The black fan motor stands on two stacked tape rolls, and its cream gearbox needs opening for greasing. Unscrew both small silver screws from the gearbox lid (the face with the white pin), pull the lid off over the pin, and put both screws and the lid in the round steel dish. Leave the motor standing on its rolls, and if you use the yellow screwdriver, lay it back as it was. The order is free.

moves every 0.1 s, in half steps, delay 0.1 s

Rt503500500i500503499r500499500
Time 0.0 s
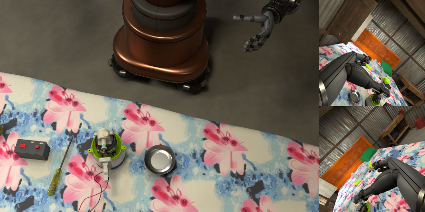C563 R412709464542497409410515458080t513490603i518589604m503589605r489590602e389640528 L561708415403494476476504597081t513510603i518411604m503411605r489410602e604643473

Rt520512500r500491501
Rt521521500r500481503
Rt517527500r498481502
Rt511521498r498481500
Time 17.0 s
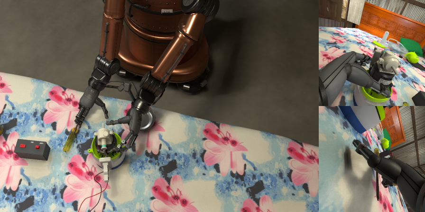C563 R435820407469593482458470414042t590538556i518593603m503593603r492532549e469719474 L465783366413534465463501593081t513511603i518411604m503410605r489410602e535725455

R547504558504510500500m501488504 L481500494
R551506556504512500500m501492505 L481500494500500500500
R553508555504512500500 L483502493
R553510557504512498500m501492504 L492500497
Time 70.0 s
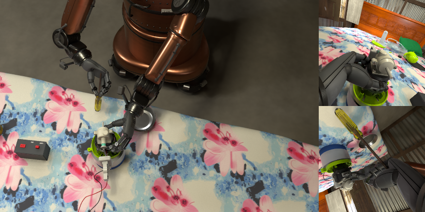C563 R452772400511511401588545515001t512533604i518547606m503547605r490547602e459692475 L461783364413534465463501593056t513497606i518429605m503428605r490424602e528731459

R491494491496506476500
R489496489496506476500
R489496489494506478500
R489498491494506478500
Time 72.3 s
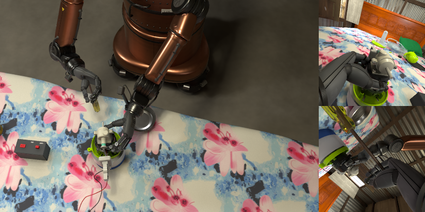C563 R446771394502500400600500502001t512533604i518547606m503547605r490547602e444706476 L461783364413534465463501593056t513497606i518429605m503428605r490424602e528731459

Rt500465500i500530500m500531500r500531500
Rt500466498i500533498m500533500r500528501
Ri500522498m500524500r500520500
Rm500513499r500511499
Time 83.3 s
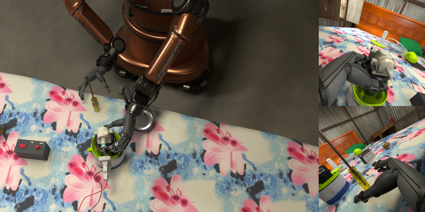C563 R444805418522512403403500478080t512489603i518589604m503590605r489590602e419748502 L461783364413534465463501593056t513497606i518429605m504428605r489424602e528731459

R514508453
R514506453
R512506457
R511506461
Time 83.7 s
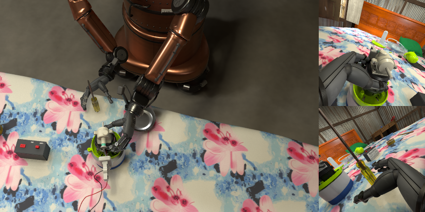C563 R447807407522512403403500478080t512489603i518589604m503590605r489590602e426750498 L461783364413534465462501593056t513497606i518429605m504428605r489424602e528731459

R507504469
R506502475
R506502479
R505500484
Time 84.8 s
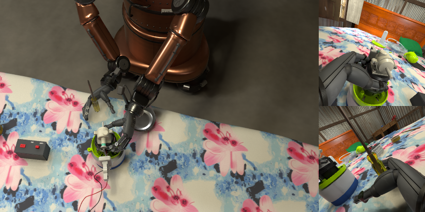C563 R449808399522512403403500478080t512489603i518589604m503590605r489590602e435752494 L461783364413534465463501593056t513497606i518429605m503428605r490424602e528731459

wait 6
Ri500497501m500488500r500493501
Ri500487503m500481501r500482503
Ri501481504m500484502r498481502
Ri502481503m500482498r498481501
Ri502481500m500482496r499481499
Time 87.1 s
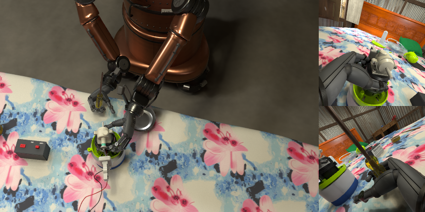C563 R449808399522512403403500478024t512490603i516529592m505524571r494519575e435752494 L461783364413534465463501593056t513497606i518429605m503428605r490424602e528731459

Ri500498495m500501494r500496488
Ri500498495m500502495r499501495
Ri500499495m500503495r498506501
Ri500499495m500503496r498507503
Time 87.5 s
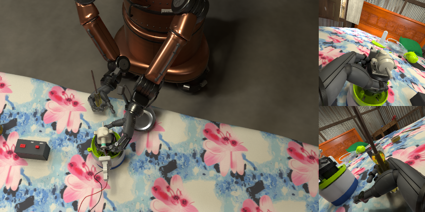C563 R449808399522512403403500478024t512489603i516526586m505525563r494516563e435752494 L461783364413534465463501593056t513497606i518429605m503428605r490424602e528731459

Ri500499495m500503496r499505500
Ri500500495m500503496r500502496
Ri500499494m500503496r500501494
Ri500500494m500504496r500502494
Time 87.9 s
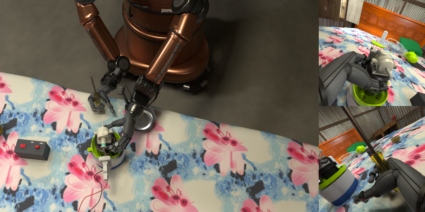C563 R449808399522512403403500478025t512489603i516525579m505529558r493522562e435752494 L461783364413534465463501593056t513497606i518429605m503428605r490424602e528731459

Ri500500494r500502495
Ri500500495m500504497r500503496
Ri500501495m500503496r500503496
Ri500501495m500503495r500503496
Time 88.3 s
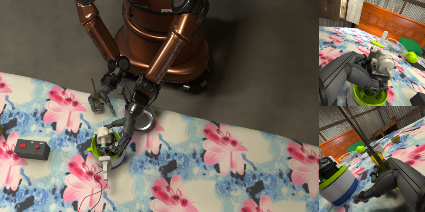C563 R449808399522512403403500478026t512489603i516525572m505532557r493525556e435752494 L461783364413534465463501593056t513497606i518429605m503428605r490424602e528731459

Ri500501495r499503496
Ri500501495m500502494r499503497
Ri500502495r499504497
Ri500502495m500502493 Lt503458492
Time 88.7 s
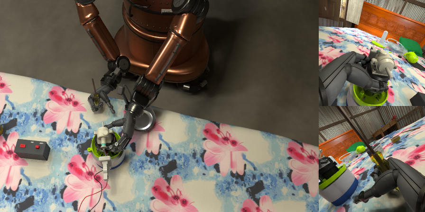C563 R449808399522512403403500478027t512489603i516526565m504532556r492528552e435752494 L461783364413534465463501593056t513497606i518429605m503428605r490424602e528731459

Ri500502496r500504498
Ri500503496
Ri501503496
Ri501503496m501503495r500504497
R500500502500500500500i501503497m501503496
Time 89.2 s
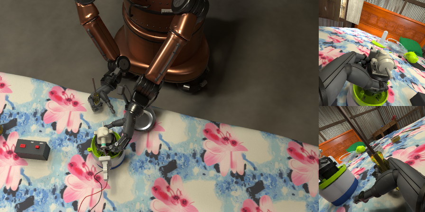C563 R449808399522512403403500478029t512489603i517531558m504532555r492528552e435752494 L461783364413534465463501593056t513497606i518429605m503428605r490424602e528731459

Ri500503496
Ri500503496m500504496
Ri500503496r499503496
hold
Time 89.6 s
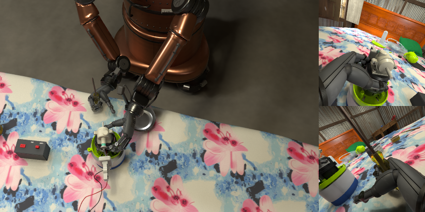C563 R449808399522513403402500478031t512489603i517533556m505533556r492529552e435752494 L461783364413534465463501593056t513497606i518429605m503428605r490424602e528731459

hold
Ri501503496m499502496r500504497
Rm499503495
Rr500504498
Ri500502495m500502494
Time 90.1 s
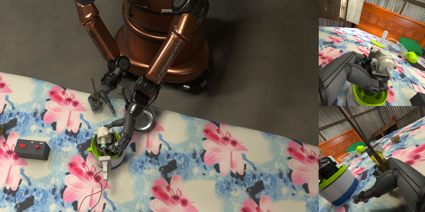C563 R449808399522513403403500478031t512489603i517534555m504533556r492529552e435752494 L461783364413534465463501593056t513497606i518429605m503428605r490424602e528731459

Rm501502493
Rt498517502r499504497
Rt500528502i499502495m501502493r499503496
Rt501538501
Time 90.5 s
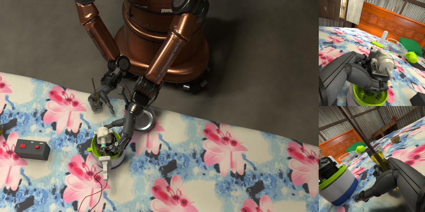C563 R449808399522513403403500478024t511497604i517534555m505533555r492529552e435752494 L461783364413534465463501593056t513497606i518429605m503428605r490424602e528731459

Rt503531500
Rt503523498
Rt499521495i501502495m500503494r500504497
Rt495518494i502502496m499503496r500504498
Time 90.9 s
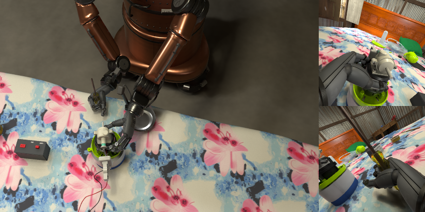C563 R449808399522513403403500478000t513531605i516534555m505532555r492528551e435752494 L461783364413534465463501593056t513497606i518429605m503428605r490424602e528731459

Rt494515493
Rt493511493i502503496m499504496r500505499
hold
hold
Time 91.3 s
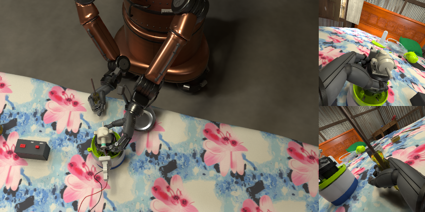C563 R449808399522513403403500478000t506543599i518534555m504533555r492529552e435752494 L461783364413534465463501593056t513497606i518429605m503428605r490424602e528731459

hold
hold
R500482504502498498500t500500501i499502498m501501498r499503496
R501466508504494496500t503502499i498503497m502501497r499503495
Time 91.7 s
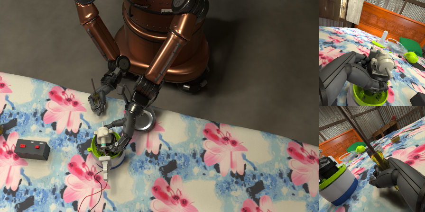C563 R450808399522513403403500478000t505544598i518534555m504533555r492529552e435752494 L461783364413534465463501593056t513497606i518429605m503428605r490424602e528731459

R503460512507486489500t504500499i497503496m503502495r498503495 Lt502458492m501512498r500506500
R509462515511478483500t504498500m502502494r499503495
R511468515514474481500t504497500i499502494m501502493
R515476511518470476500t504498499i500501493m500502492
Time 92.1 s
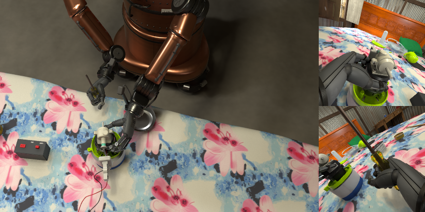C563 R451800402535517408407512466000t509541599i516535556m506533555r491528551e423743495 L461783364413534465463501593056t513497606i518429605m504428605r489424602e528731459

R521484506522468474500
R522492502522470476500
R522496502524470476500
R520496504526470476500
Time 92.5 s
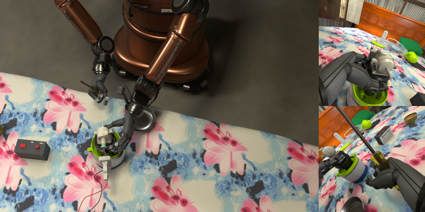C563 R456798404558522422420535450000t513540598i516533554m505532554r491528550e414733497 L461783364413534465462501593056t513497606i518429605m504428605r489424602e528731459

R521492508526472476500
R523490512526472476500i503503499m499503500r500505500
R522490516528472477500t501501501i504504499m498504500r501506501
R518486520530474479500t502502500m498505499r501507502
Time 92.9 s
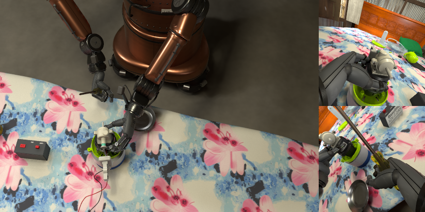C563 R462796406577523441441559445000t513540597i517534555m505533556r492529551e410725498 L461783364413534465462501593056t513497606i518429605m504428605r489424602e528731459

R516482525530474479500t502503500r501506501
R516480527532474479500t502502501i501502495m500502495r500504498
R513478529532474479500i499501493m501501492r499502495
R511474531532474481500
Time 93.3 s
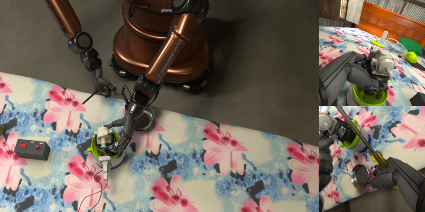C563 R466792413590521463462579452000t515542598i519536557m504535557r493531554e408717498 L461783364413534465462501593056t513497606i518429605m504428605r489424602e528731459

R507470534535474483500
R505468536535476483500i498500496m500499496
R501464538535476485500i498501495m500499495
R497462538535474487500i498502493m500500494
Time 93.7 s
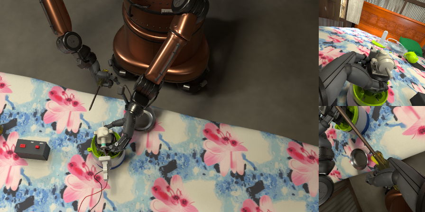C563 R467786421598515484481593470000t515542599i517535556m504533556r492530552e409710496 L461783364413534465462501593056t513497606i518429605m504428605r489424602e528731459

R497458536537474487500i499501492m501501492
R497458532537476489500
R498458524535478489500t500502499i501500491
R501462516531478491500
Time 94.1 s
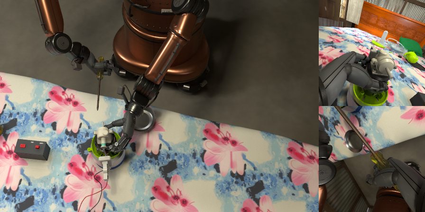C563 R466776429600507505493600495000t515541599i516534555m505533555r492529552e412705493 L461783364413534465462501593056t513497606i518429605m504428605r489424602e528731459

R508476499524482494500
R515490485516490497500
R522502474508494497500i500502499m500502499
R521508468i501504499m499503499
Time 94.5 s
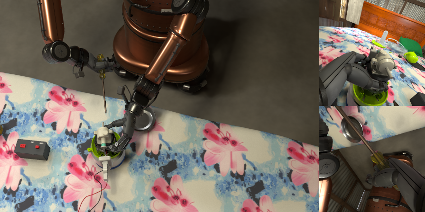C563 R468772428599501517497599510000t515542599i517533554m505532555r492529551e420708487 L461783364413534465462501593056t513497606i518429605m504428605r489424602e528731459

R514508477i501505499m499505498
Rm499504497
Ri500503496m499503495
Ri500501494m500501493
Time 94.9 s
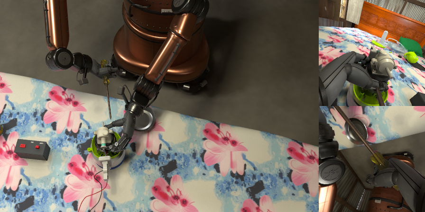C563 R471773424598501518497599511000t515543599i518536557m504535557r492530552e427713483 L461783364413534465462501593056t513497606i518429605m504428605r489424602e528731459

R502498498
R502498482496502500500
R505500465492502501500i500500497m501500498
R505500461i500500495m501500496
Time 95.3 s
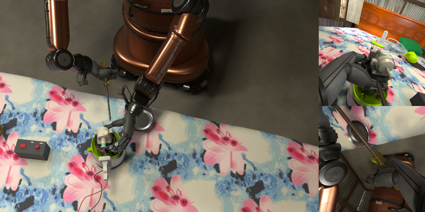C563 R471773421599501517497600509000t515543599i517535556m504534556r492530552e428714483 L461783364413534465462501593056t513497606i518429605m504428605r489424602e528731459

R503500468496500500500i500501493m501500495
R503498484i500500492m501501493
Ri500501492m501501492
Ri500501492m500501492
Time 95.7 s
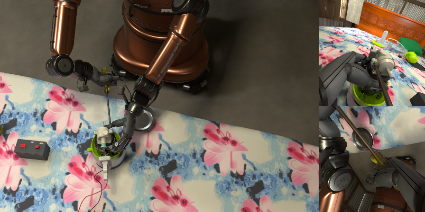C563 R472773416599502517497600506000t515543599i517534555m505533555r492529552e438722479 L461783364413534465462501593056t513497606i518429605m504428605r489424602e528731459

R500500500
hold
hold
R502500500
R502500498
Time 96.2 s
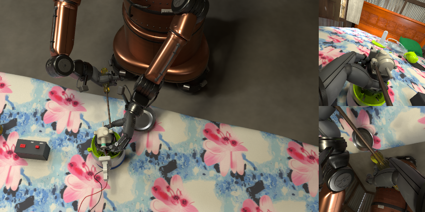C563 R472773416599502517497600506000t515543599i517534555m505533555r492529551e439722479 L461783364413534465462501593056t513497606i518429605m504428605r489424602e528731459

hold
hold
hold
hold
hold
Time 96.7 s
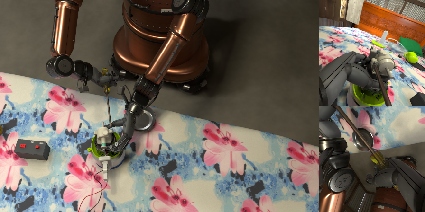C563 R472774415599502517497600506000t515543599i517534555m505532555r492529551e440723479 L461783364413534465462501593056t513497606i518429605m504428605r489424602e528731459

R500498498
hold
R502500500
hold
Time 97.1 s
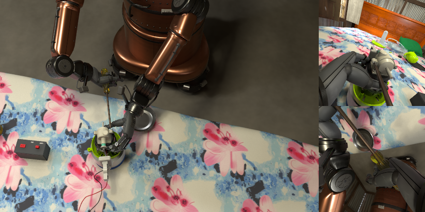C563 R472773415599502517497600506000t515543599i517534555m505532555r492529551e441724479 L461783364413534465462501593056t513497606i518429605m504428605r489424602e528731459

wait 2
R500500498
hold
R502498500
hold
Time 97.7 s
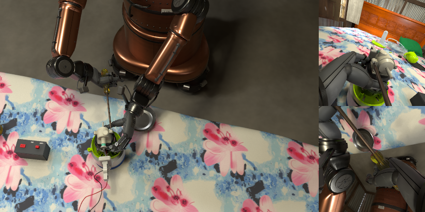C563 R472774415599502517497600506000t515543599i517534555m505532555r492529551e443726479 L461783364413534465462501593056t513497606i518429605m504428605r489424602e528731459

hold
R504508498495502509500
R508518499489504517500
R502512502491502515500
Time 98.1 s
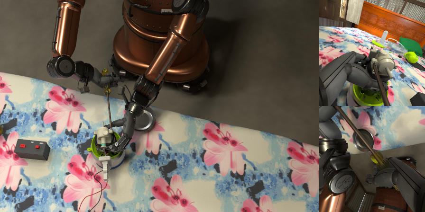C563 R473775414599504516495600505000t515543599i517534555m505532555r492529551e440722479 L461783364413534465463501593056t513497606i518429605m504428605r489424602e528731459

R502506502495502509500
R502502500
hold
hold
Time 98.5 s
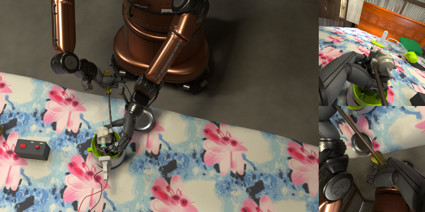C563 R474777415598512514488599500000t515542599i517534555m505532555r492529551e434716480 L461783364413534465462501593056t513497606i518429605m504428605r489424602e528731459

hold
R500498498
R500498496
hold
hold
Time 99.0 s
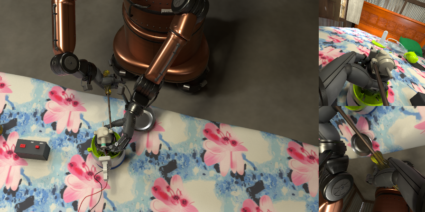C563 R473777414598512514488599500000t515542599i517534555m505532555r492529551e435716480 L461783364413534465462501593056t513497606i518429605m504428605r489424602e528731459

R500498498
hold
R502500498
R500498498
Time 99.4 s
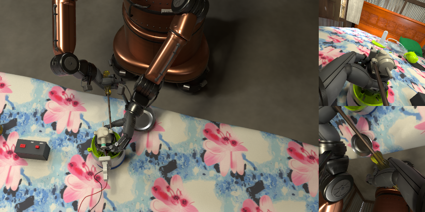C563 R473777414598512514488599500000t515542599i517534555m505532555r492529551e435717480 L461783364413534465463501593056t513496606i518429605m504428605r489424602e528731459

hold
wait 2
R500498498
R498498498500498502500
R498502498499498514500
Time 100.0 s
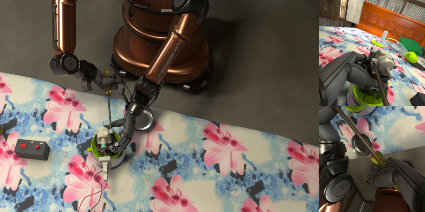C563 R473777414598512514488599500000t515542599i517534555m505532555r492529551e435717480 L461783364413534465463501593056t513496606i518428605m504428605r489424602e528731459

R500506498499500528500
R500510498497500534500
R494512499497498538500i500502499m500502500
R492512497497498538500i501504498m500504499
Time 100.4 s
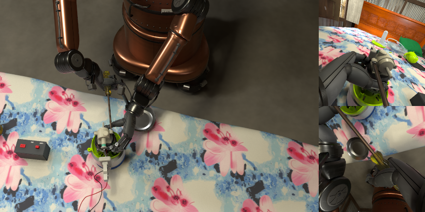C563 R473779414595528513472596498000t515542599i517533554m505532554r492529551e435709479 L461783364413534465463501593056t513496606i518428605m504428605r489424602e528731459

R496510496497500536500i501505499m500505499
R498502496500500524500
Ri500503496m500503496
Ri500501493m500502493
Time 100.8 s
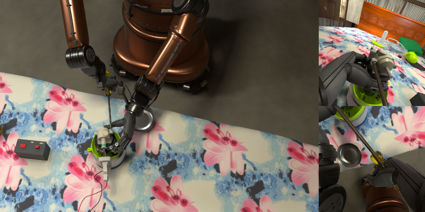C563 R471782413586550513450587496000t515542599i518536557m505535557r492530552e439701478 L461783364413534465463501593056t513496606i518428605m504428605r489424602e528731459

R498498498500498502500
hold
R500498498i500501497m500500497
R500500498501500512500i500501495m500500496
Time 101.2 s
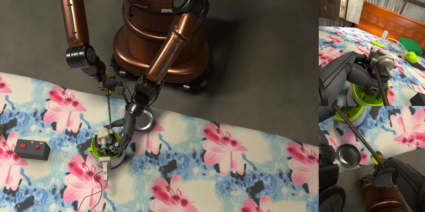C563 R471782413585551513449586496000t515542599i517535556m504534556r492529552e439701478 L461783364413534465463501593056t513496606i518428605m504428605r489424602e528731459

R498504496500500524500i500502494m500500495
R494506497499498528500i500501493m500501493
R492504497499498530500i501501493m501501492
R494506497499500530500i501501492 Lm499513498r502507500
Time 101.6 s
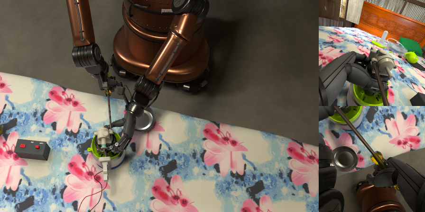C563 R470784413578562512438578495000t515542599i517534556m504533555r492529552e442697477 L461783364413534465463501593056t513496606i518428605m504428605r489424602e528731459

R495506494499500528500
R493502495500498520500
R496498496
hold
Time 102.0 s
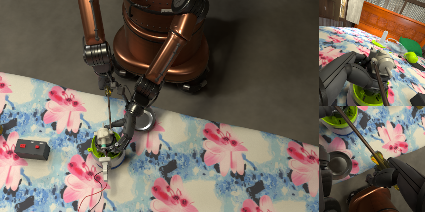C563 R468786413565576510425565493000t515542599i517534555m505533555r492529552e449693476 L461783364413534465463501593056t513496606i518428605m503428605r490424602e528731459

hold
R501498506500500500500
R501498510502500498500
R507492507506500479500
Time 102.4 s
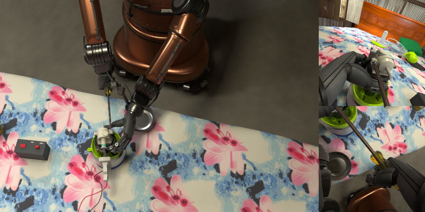C563 R468786413564576510424565493000t515542599i518534555m505533555r492529552e449692476 L461783364413534465463501593056t513496606i518428606m503428605r490424602e528731459

R512486505508500459500
R512482503507500449500
R512482501505500447500
R508480501505500447500
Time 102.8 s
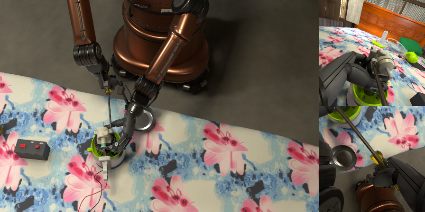C563 R471783414581557513443582497000t515542599i518534555m505533555r492529551e441698478 L461783364413534465463501593056t513496606i518428605m503428605r490424602e528731459

R506478501505500447500
R504480500506500449500
R504484500504500453500
R504490502501502470500
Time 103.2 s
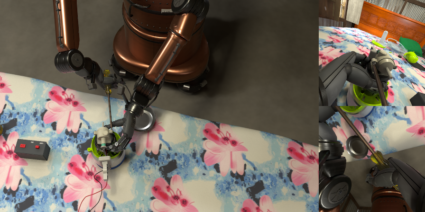C563 R473777414597520515479598501000t515542599i518533555m505532554r492529551e435712479 L461783364413534465463501593056t513496606i518428605m503428605r490424602e528731459

hold
R500498500500500498500
hold
Lt503459492r500507500
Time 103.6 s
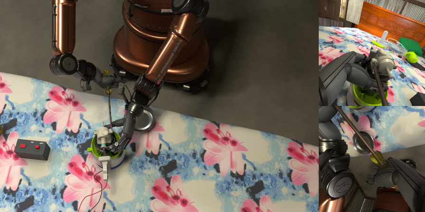C563 R474776414599507514493600502000t515542599i518533555m505532554r492529551e436718480 L461783364413534465463501593056t513496606i518429605m503428605r490424602e528731459

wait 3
R498500500
R498502498
hold
R500498498
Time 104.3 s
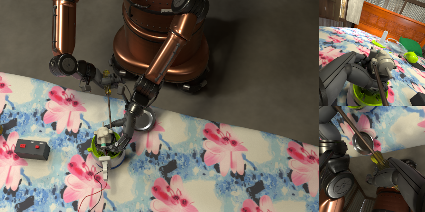C563 R473776414599507514493600502000t515542599i518533555m505532554r492529551e436719479 L461783364413534465463501593056t513496606i518429605m503428605r490424602e528731459

R500498496
R502498496501500508500
R500506498498500522500
R496508498497498532500
